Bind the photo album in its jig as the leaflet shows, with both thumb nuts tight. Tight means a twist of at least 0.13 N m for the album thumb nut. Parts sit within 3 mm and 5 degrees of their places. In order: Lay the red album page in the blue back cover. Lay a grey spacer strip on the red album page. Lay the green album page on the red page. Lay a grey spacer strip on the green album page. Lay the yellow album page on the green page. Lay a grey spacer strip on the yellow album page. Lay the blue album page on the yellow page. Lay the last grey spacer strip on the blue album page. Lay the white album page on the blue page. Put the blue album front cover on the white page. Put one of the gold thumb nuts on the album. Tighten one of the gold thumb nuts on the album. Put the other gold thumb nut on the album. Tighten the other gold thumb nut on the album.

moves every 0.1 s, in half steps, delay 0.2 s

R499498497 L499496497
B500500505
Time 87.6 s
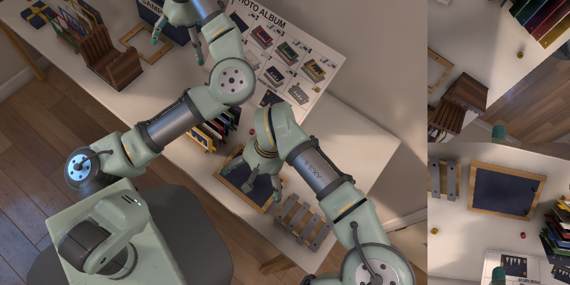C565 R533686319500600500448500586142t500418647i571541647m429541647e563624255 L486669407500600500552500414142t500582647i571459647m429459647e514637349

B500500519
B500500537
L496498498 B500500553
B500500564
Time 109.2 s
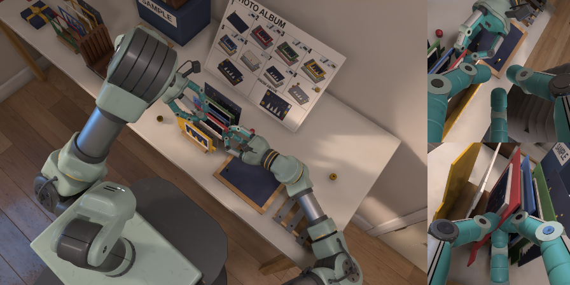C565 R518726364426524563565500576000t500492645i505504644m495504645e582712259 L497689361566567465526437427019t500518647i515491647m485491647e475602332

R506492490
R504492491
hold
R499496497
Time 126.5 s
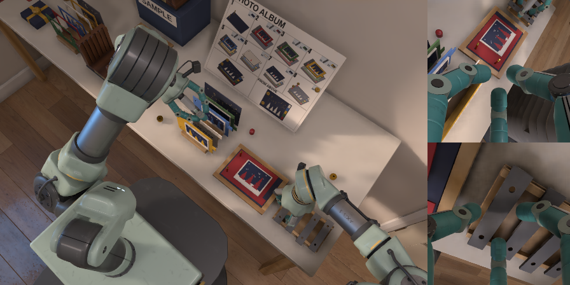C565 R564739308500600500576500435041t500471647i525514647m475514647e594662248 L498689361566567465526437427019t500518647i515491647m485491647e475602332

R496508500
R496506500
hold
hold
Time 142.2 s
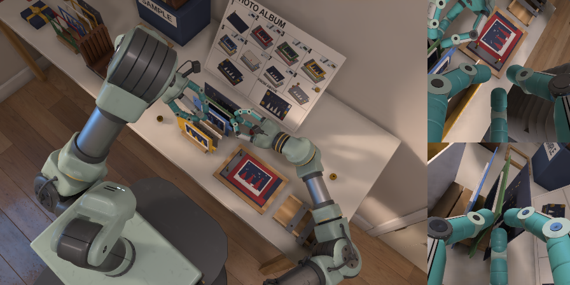C565 R525720375427527563565500576013t500486646i513507647m488507647e581707269 L497689361566567465526437427019t500518647i515491647m485491647e475602332

R491500505
R492498503
hold
hold
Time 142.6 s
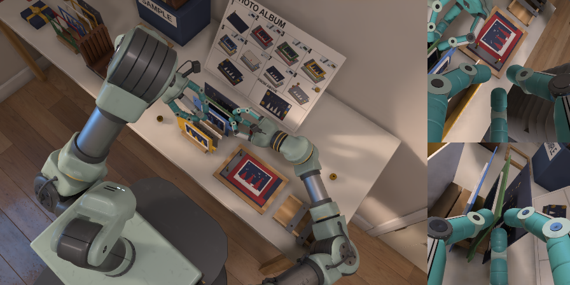C565 R524721376427527563565500576013t500486646i513507647m488507647e580708270 L497689361566567465526437427019t500518647i515491647m485491647e475602331

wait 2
Rt500503500i497498500m503498500
Rt500505500i496498500m504497500
Ri496498500m504497500
Rt500505500i495497500m505497500
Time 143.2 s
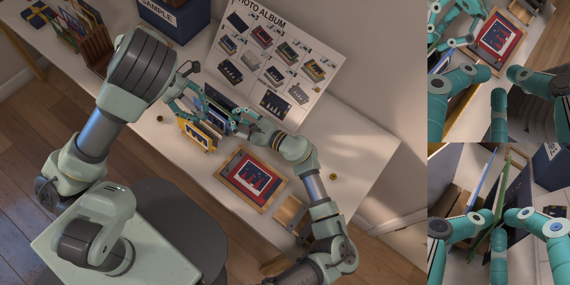C565 R524721376427527563565500576010t500487646i512507647m488507647e580708270 L497689361566567465526437427019t500518647i515491647m485491647e475602331

Rt500499500i495497500m505497500
Ri500499499m506497499
Rt500512494i487492491m513492491
Rt500524486i474485478m526485478
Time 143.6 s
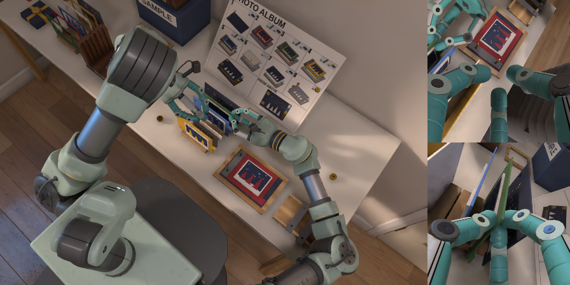C565 R524721376427527563565500576004t500488647i508505648m492505648e580708270 L497689361566567465526437427019t500518647i515491647m485491647e475602331

Rt500533477i464480464m534480463
Rt500530478i466480465
Rm533480465
hold
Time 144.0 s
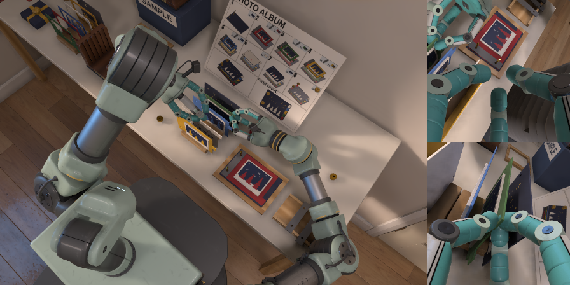C565 R524721376427527563565500576000t500492646i506504645m496504646e580708270 L497689361566567465526437427019t500518647i515491647m485491647e475602331

hold
R505494493
R511488485
R520482478
R523476475i467480466
R525464476
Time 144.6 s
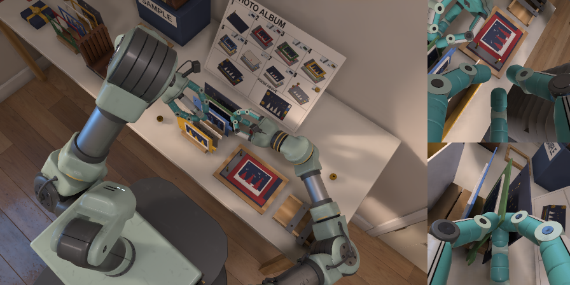C565 R525720375427527563565500576000t500492646i506504645m496504646e581707269 L497689361566567465526437427019t500518647i515491647m485491647e475602332

R522452477
R522444479
R519442480
R525448476e518466482
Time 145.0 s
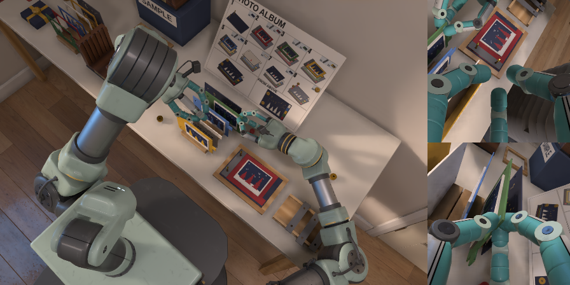C565 R530714371427527563565500576000t500492646i506504645m496504646e584703265 L497689361566567465526437427019t500518647i515491647m485491647e475602331

R532456470
R545472460
R555484451
R567494443
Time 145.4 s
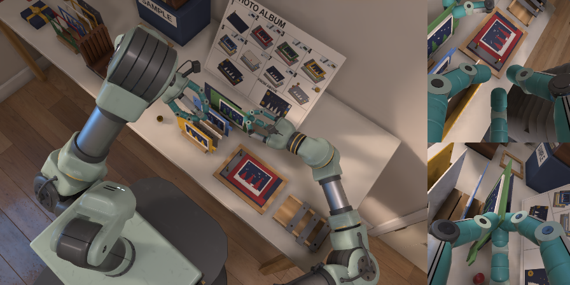C565 R535707367427528563565500576000t500492646i506504645m496504646e587698261 L497689361566567465526437427019t500518647i515491647m485491647e475602332

R571498436
R575498433
R572498434
R563498441e505510450
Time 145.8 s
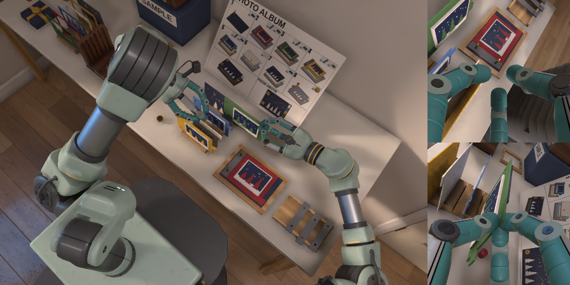C565 R546706357427527563565500576000t500492646i506504645m496504646e590698250 L498689361566567465526437427019t500518647i515491647m485491647e475602332

R551498450497500501500e498526462
R535498458488500508500
R523498464477502519500
R514498471469504524500
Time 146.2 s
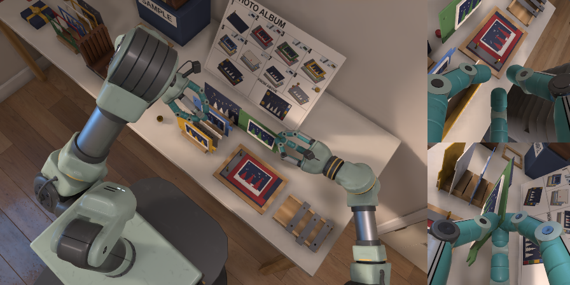C565 R556707348427528563565501576000t500492646i506504645m496504645e591701242 L498689360566567465526437427019t500518647i515491647m485491647e475602332

R509500473465504527500
R504502476463504528500
R504504476463504528500
R501506477463504528500
